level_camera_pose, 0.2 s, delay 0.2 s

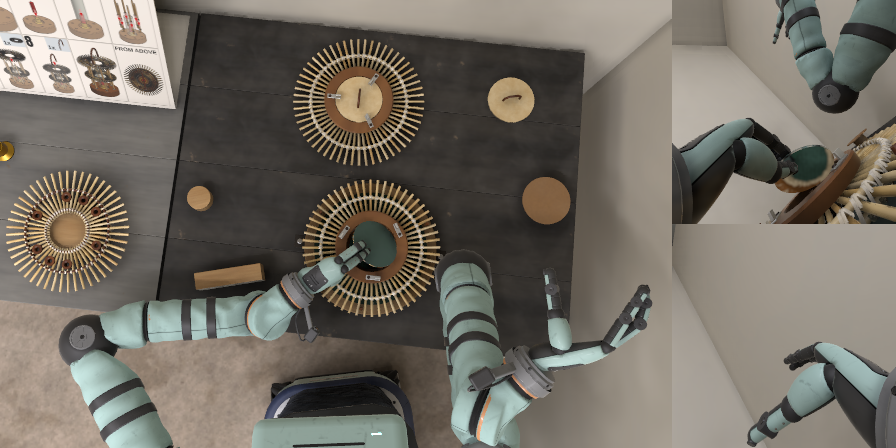R 296 699 23, 17 -17 97, 90 -37 -23, 81, tips 13 -10 103, 18 89 104, 3 89 105. L 45 1059 92, 71 48 51, -38 88 -30, 0, tips 12 -34 104, 17 -45 106, 4 -46 104. Base. Camera 1137, 0 99 13, 100 0 0
R574675256517483597590463477081t500500500i500500500m500500500 L511765273571548551462588470000t500500500i500500500m500500500 B500500500

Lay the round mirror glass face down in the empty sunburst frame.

L510769272561567543447574459000t502487495i500509496m500503499
